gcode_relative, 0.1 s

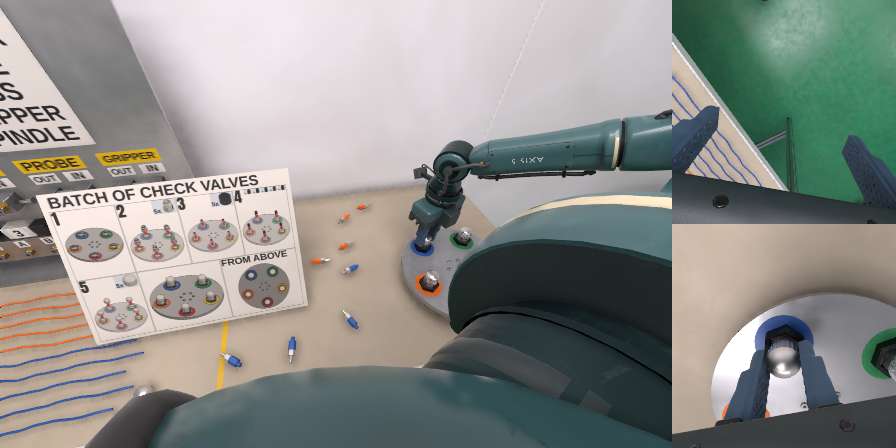R 316 -457 77, 1 0 -100, -5 -100 0, 27. L 237 425 265, 0 0 -100, -42 91 0, 110. Base. Head -34 45. Camera 96 -45 532, 59 -40 -70, -56 -83 0

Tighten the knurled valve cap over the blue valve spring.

T1 G91 G1 X-0.4 Y0.3 Z0.0 A0.1 B0.0 C-8.4 S21.7
